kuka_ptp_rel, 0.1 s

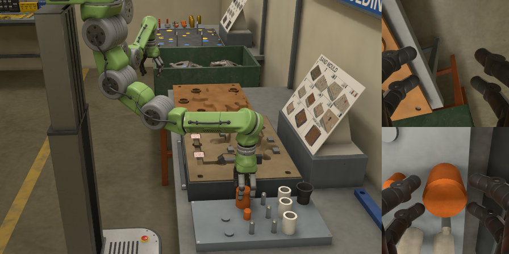R joints 25 11 34 54 137 123 22, 521 -405 94, 0 0 -100, 0 100 0, 52, tips 19 -34 147, 18 34 146, -18 34 146, -18 -34 147. L joints 72 -23 75 62 62 -150 -28, 202 560 195, 0 0 -100, -95 32 0, 63, tips 18 39 147, 18 -39 147, -18 -39 147, -18 39 147. Torso joints 802. Base. Camera 262 -1553 891, 6 90 -43, 100 -7 0

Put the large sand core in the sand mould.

R: PTP_REL {A1 0.00, A2 0.02, A3 -0.04, A4 -0.02, A5 0.04, A6 -0.06, A7 0.03}
R: GRIP(51.7)
